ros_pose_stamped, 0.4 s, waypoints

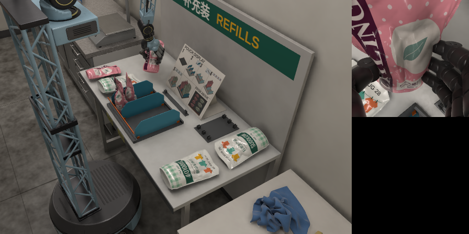R 654 215 141, 26 15 -95, 65 -75 6, 61, tips 0 -51 176, 30 35 179, 0 33 179, -30 31 179. Camera -361 -1431 1301, 44 61 -66, 81 -59 0
pose: {position: {x: 0.6542, y: 0.2148, z: 0.1409}, orientation: {x: -0.924, y: -0.350, z: -0.151, w: 0.023}}
gripper: {position: 0.0610}
thumb: {thumb_x: 0.0000, thumb_y: -0.0515, thumb_z: 0.1761}
index: {index_x: 0.0303, index_y: 0.0348, index_z: 0.1786}
middle: {middle_x: 0.0000, middle_y: 0.0329, middle_z: 0.1788}
ring: {ring_x: -0.0303, ring_y: 0.0308, ring_z: 0.1787}

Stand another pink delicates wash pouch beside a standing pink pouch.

pose: {position: {x: 0.6414, y: 0.2142, z: 0.1369}, orientation: {x: -0.961, y: -0.089, z: -0.263, w: -0.005}}
gripper: {position: 0.0460}
thumb: {thumb_x: 0.0000, thumb_y: -0.0445, thumb_z: 0.1751}
index: {index_x: 0.0303, index_y: 0.0308, index_z: 0.1776}
middle: {middle_x: 0.0000, middle_y: 0.0283, middle_z: 0.1778}
ring: {ring_x: -0.0303, ring_y: 0.0262, ring_z: 0.1778}
